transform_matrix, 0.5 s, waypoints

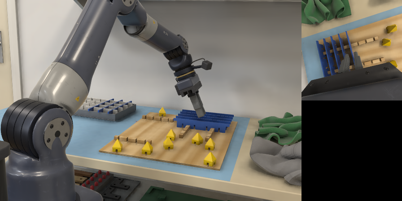R 582 -239 865, 0 -42 -91, -100 -1 0, 16. Base. Camera -534 -448 1171, 92 31 -23, 33 -94 2
matrix: 0.008 -1.000 0.003 0.582 -0.906 -0.008 -0.423 -0.239 0.423 0.001 -0.906 0.865; gripper: 0.016
base: 0.000 0.000 0.000

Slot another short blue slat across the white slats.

matrix: 0.007 -1.000 0.001 0.581 -0.907 -0.006 -0.421 -0.240 0.421 0.002 -0.907 0.832
